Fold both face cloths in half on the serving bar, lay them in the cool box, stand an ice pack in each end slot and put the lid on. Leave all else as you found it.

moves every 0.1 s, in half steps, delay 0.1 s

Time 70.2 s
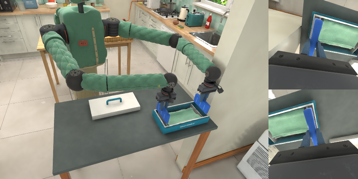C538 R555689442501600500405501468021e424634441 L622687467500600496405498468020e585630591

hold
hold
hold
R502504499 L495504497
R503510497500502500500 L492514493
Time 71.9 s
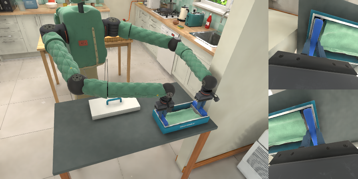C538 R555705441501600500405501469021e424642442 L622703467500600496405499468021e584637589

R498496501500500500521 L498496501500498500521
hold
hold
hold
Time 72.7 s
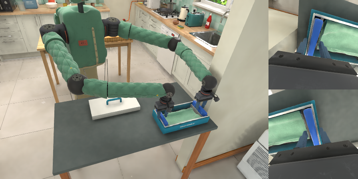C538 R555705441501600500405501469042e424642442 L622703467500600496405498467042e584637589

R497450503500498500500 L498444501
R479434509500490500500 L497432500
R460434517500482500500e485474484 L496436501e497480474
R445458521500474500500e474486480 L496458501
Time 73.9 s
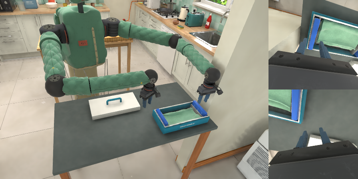C538 R526691456501600500437501423042e398636427 L622689467500600496405498467042e585631590

R431498530501466502500e460502486
R434498530501464502500
R437498530501464502500
R436498532501464502500
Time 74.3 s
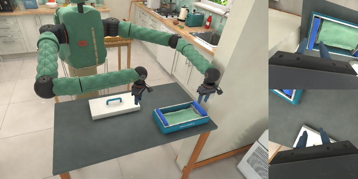C538 R512691463501600500459501409042e387636424 L622689467500600496405498467042e585631590

R434498530500466500500
R433498529500466500500
R433496529501464502500
R435496527501466502500e467500494
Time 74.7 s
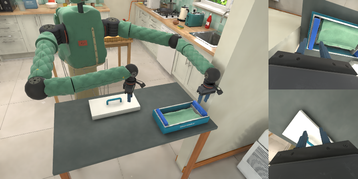C538 R498691470500600500484500401042e377636421 L622689467500600496405498467042e585631590

R436498529500466500500e462494492
R436498529500466500500e464498493
R430498528501464502500
R433500529501466502500
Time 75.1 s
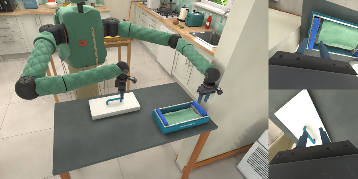C538 R483691477500600500511500401042e367634420 L622689467500600496405498467042e585631590

R437504528500468500500
R455518521500476500500
R474530513500486500500
R489522506
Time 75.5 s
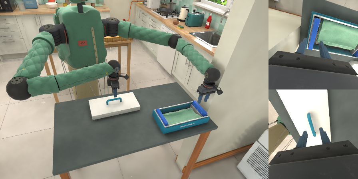C538 R472694482500600500531500405042e360637419 L622689467500600496405498467042e585631590

R496506501
hold
hold
hold
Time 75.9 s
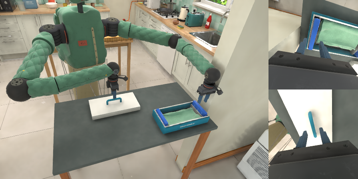C538 R471696482500600500532500405042e360637419 L622689467500600496405498467042e585631590

hold
hold
L497494503
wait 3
R498524501
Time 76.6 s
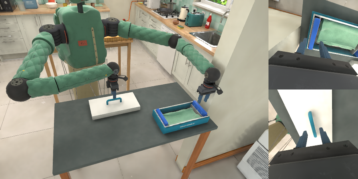C538 R471696482500600500532500405042e360637419 L622689467500600496405498467042e585631590

R501550502
R503554500
R503544500500500500500
R500540503e509520505
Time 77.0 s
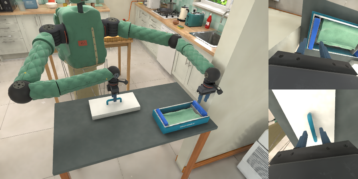C538 R472706482500600501532501405042e361644420 L622689467500600496405498467042e585631590

R498532501
R497516500
hold
hold
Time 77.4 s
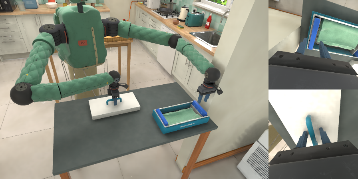C538 R472712482499600501532501405042e361645421 L622689467500600496405498467042e585631590

hold
R498496501500500500460
R498496501500500500460
R498498501500500500462
hold
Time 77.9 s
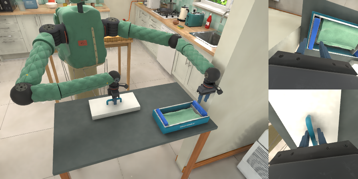C538 R472712482499600501532501405013e361645421 L622689467500600496405498467042e585631590

hold
hold
R497484503
R497462503
R497434503
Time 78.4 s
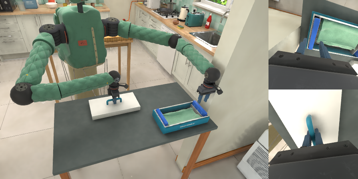C538 R472710483499600501532501405013e361644420 L622689467500600496405498467042e585631590

R497410505
R498406504
R498422501e509460495
R497450500
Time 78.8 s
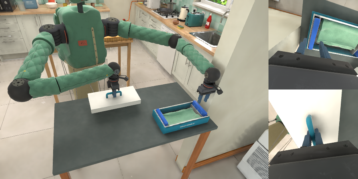C538 R472693483500600501532501405013e362634419 L622689467500600496405498467042e585631590

R497474500
hold
hold
hold
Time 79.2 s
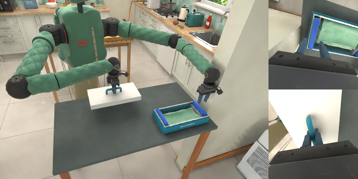C538 R472688483499600501532501405013e362633419 L622689467500600496405498467042e585631590

R522494495 L488490523
R551494490 L478484546
R575492488 L472480567
R590494484 L465478577
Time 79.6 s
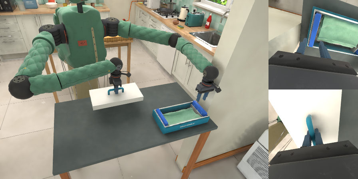C538 R480688481499600501533501405013e370633420 L619687473500600496405499467042e587631600

R599494482 L462474583e507492569
R599492482 L459472582
R597490480e586498523 L457470581
R593490478e581494524 L458474578
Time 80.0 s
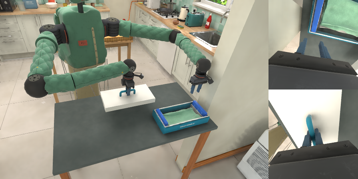C538 R501687477499600501533501405013e387632424 L612683491500600496405499467042e588628619

R595490477e585498529 L460472581
R595492477e585498532 L463472581
R596490479 L469474569
R598490477 L474480554
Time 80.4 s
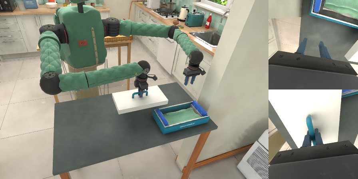C538 R522686472499600501533501405013e404630429 L604678508500600496405499467042e587626636

R598492475 L484488531
R595494474
R596492476
R593492481e596494561
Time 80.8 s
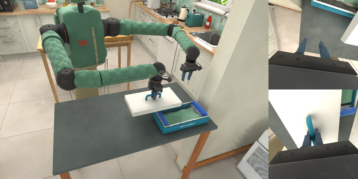C538 R544686467499600501533502405013e422630438 L602677513500600496405499467042e587625640

R597490483e598492570 L496494501
R600490481e605496582
R599490482e608498592
R594490483e609494602
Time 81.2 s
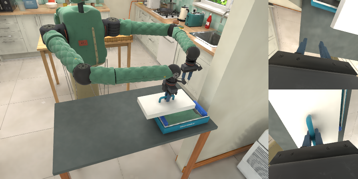C538 R566685463498600501533502405013e441627453 L602676513500600496405498467042e587625640

R586494482497502497500e604496609
R577496481
R557506487
R529522494
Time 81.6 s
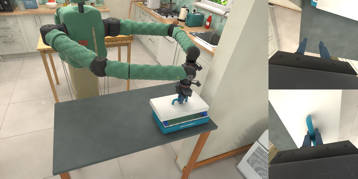C538 R585685459499600501532502405013e458626472 L602677513500600496405498467042e587625640

R505526496
R495512497
R494498499500500500500
hold
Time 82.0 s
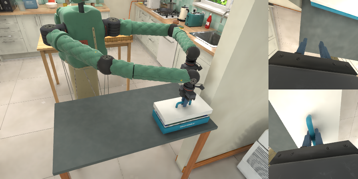C538 R588690458500600501532501405013e460628474 L602676513500600496405499467042e587625640

hold
hold
R494504499
R496516498
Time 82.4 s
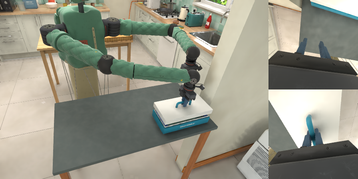C538 R588690458499600501532501405013e461628475 L602677513500600496405498467042e587625640

R496520501
R493516503
R493514503
R494512502
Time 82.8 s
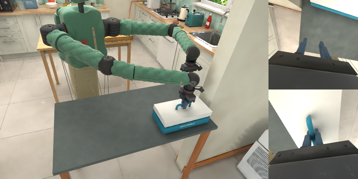C538 R589695458499600501532501405013e461631476 L602677513500600496405498467042e587625640

R494510502
R494508502
R494504502
hold
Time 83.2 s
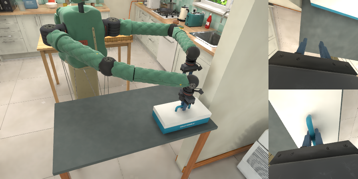C538 R589698458499600501532501405013e462632477 L602676513500600496405498467042e587625640

hold
R493500503500498500529
hold
hold
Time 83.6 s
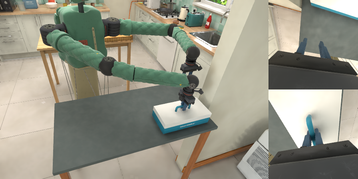C538 R589698458499600501532501405030e462633477 L602677513500600496405498467042e587625640

hold
R493484503
R493462503
R491436502
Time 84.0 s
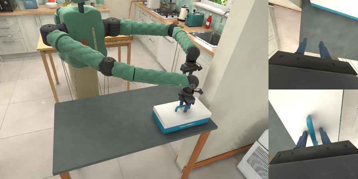C538 R589697458499600501533501405042e461631477 L602677513500600496405498467042e587625640

R492416499e524458532
R481412505e508458509
R461416516e483468475
R439436526e458482449 Le501502486
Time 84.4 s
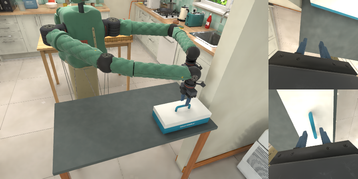C538 R586680458499600500532500405042e456622468 L602676513500600496405498467042e587626640

R420450534
R409460540
R406470543
R412472538e451500455
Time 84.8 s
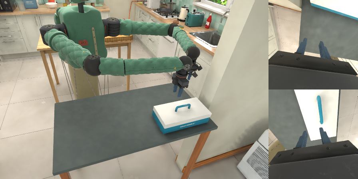C538 R569671466500600500533500405042e439620451 L602676513500600496405499467042e587625640

R426478529
R448486519
R476494509
R494498502
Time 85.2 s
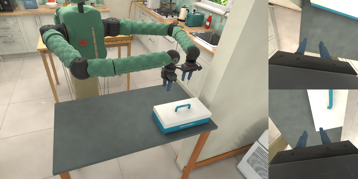C538 R556667471500600500533500405042e431619444 L602676513500600496405498467042e587625640

hold
hold
hold
hold
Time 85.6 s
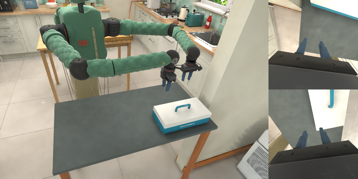C538 R557667471499600501533501405042e431619444 L602677513500600496405498467042e587625640

R493494501
hold
hold
hold
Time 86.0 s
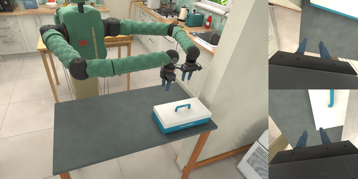C538 R556667471499600501533501405042e430619444 L602676513500600496405498467042e587625640

hold
hold
hold
hold
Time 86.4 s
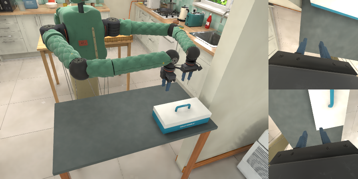C538 R556667471499600501533501405042e430619444 L602677513500600496405498467042e587625640

hold
hold
hold
hold
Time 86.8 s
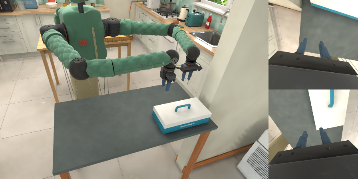C538 R556667471499600501533501405042e430619444 L602676513500600496405498467042e587625640

done
